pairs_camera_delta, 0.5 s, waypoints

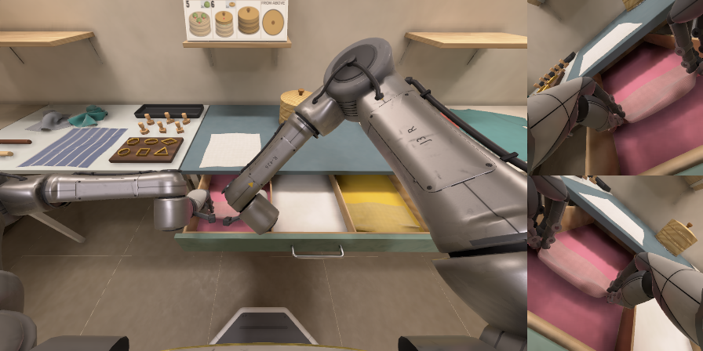R -34 135 653, -1 61 79, -5 -79 61, 0, tips 17 42 136, 24 56 136, 8 57 136, -11 52 132. L -206 135 653, 0 63 78, 1 78 -63, 0, tips 18 -46 135, 28 -55 136, 6 -57 136, -11 -51 132. Base. Head 0 46. Camera 1305, 0 -69 -72

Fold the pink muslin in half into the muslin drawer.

R: position x=+1 y=-15 z=-1 rotation rx=+0.5 ry=+0.4 rz=+0.3 thumb thumb_x=+5 thumb_y=+36 thumb_z=-17 index index_x=-3 index_y=-20 index_z=-9 middle middle_x=-2 middle_y=-12 middle_z=-6 ring ring_x=+0 ring_y=+0 ring_z=+0 | L: position x=+2 y=-16 z=-2 rotation rx=+0.7 ry=+0.4 rz=+0.2 thumb thumb_x=+4 thumb_y=-33 thumb_z=-16 index index_x=-7 index_y=+18 index_z=-8 middle middle_x=+0 middle_y=+10 middle_z=-5 ring ring_x=+0 ring_y=-1 ring_z=+0 | base forward=+0 left=+0 turn_left=+0.0
